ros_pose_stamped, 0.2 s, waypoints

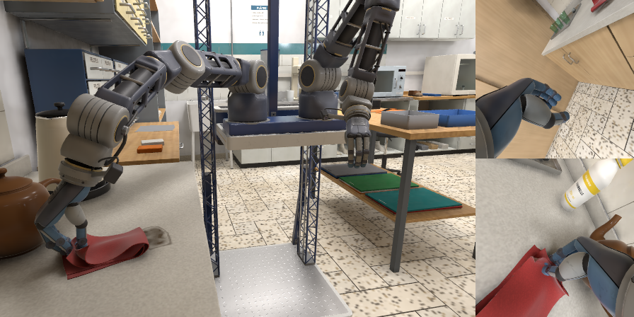R 790 -559 24, -7 20 -98, 32 -93 -21, 0, tips 13 30 105, 20 41 105, 4 42 106, -11 38 103. L 609 42 85, 16 -7 -98, -89 41 -17, 24, tips 12 -21 104, 18 -58 105, 3 -58 105, -11 -58 102. Camera 1283 -373 293, -95 18 -25, 19 98 -2
right_pose: {position: {x: 0.7898, y: -0.5592, z: 0.0243}, orientation: {x: -0.981, y: -0.164, z: 0.017, w: 0.102}}
right_gripper: {position: 0.0000}
right_thumb: {thumb_x: 0.0132, thumb_y: 0.0299, thumb_z: 0.1052}
right_index: {index_x: 0.0196, index_y: 0.0411, index_z: 0.1053}
right_middle: {middle_x: 0.0038, middle_y: 0.0423, middle_z: 0.1062}
right_ring: {ring_x: -0.0106, ring_y: 0.0382, ring_z: 0.1026}
left_pose: {position: {x: 0.6090, y: 0.0418, z: 0.0847}, orientation: {x: -0.537, y: 0.839, z: -0.073, w: 0.048}}
left_gripper: {position: 0.0238}
left_thumb: {thumb_x: 0.0124, thumb_y: -0.0213, thumb_z: 0.1044}
left_index: {index_x: 0.0176, index_y: -0.0576, index_z: 0.1050}
left_middle: {middle_x: 0.0030, middle_y: -0.0577, middle_z: 0.1053}
left_ring: {ring_x: -0.0105, ring_y: -0.0584, ring_z: 0.1024}

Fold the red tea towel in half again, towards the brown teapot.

right_pose: {position: {x: 0.7913, y: -0.5581, z: 0.0240}, orientation: {x: -0.981, y: -0.164, z: 0.016, w: 0.102}}
right_gripper: {position: 0.0005}
right_thumb: {thumb_x: 0.0147, thumb_y: 0.0484, thumb_z: 0.0983}
right_index: {index_x: 0.0170, index_y: 0.0317, index_z: 0.1016}
right_middle: {middle_x: 0.0040, middle_y: 0.0360, middle_z: 0.1029}
right_ring: {ring_x: -0.0105, ring_y: 0.0389, ring_z: 0.1025}
left_pose: {position: {x: 0.6089, y: 0.0425, z: 0.0845}, orientation: {x: -0.535, y: 0.840, z: -0.076, w: 0.050}}
left_gripper: {position: 0.0245}
left_thumb: {thumb_x: 0.0123, thumb_y: -0.0206, thumb_z: 0.1046}
left_index: {index_x: 0.0176, index_y: -0.0583, index_z: 0.1048}
